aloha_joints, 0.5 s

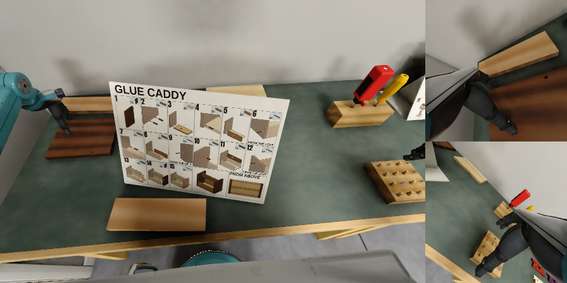R joints -31 36 66 129 71 -86 -11, 270 -506 954, 0 0 -100, 100 0 0, 96, tips 15 -12 123, 21 106 124, 4 106 125. L joints 58 36 -26 49 34 -69 20, 619 472 840, -17 -8 -98, -89 -41 19, 96, tips 16 12 123, 21 -104 125, 4 -106 125. Torso joints 299. Base. Head -5 55. Camera 143 -6 1343, 57 -5 -82, -9 -100 0
[1.017, 0.626, -0.462, 0.849, 0.599, -1.198, 0.344, 1.00, 0.016, 0.012, 0.123, 0.021, -0.104, 0.125, 0.004, -0.106, 0.125, -0.535, 0.633, 1.150, 2.256, 1.243, -1.500, -0.198, 1.00, 0.015, -0.012, 0.123, 0.021, 0.106, 0.124, 0.004, 0.106, 0.125, 0.299, 0.000, 0.000, 0.000, -0.086, 0.959]

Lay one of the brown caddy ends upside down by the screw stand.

[0.979, 0.630, -0.458, 0.878, 0.593, -1.186, 0.371, 1.00, 0.016, 0.012, 0.123, 0.021, -0.106, 0.124, 0.004, -0.106, 0.125, -0.536, 0.632, 1.151, 2.256, 1.243, -1.500, -0.198, 1.00, 0.015, -0.012, 0.123, 0.021, 0.106, 0.124, 0.004, 0.106, 0.125, 0.299, 0.000, 0.000, 0.000, -0.084, 0.959]
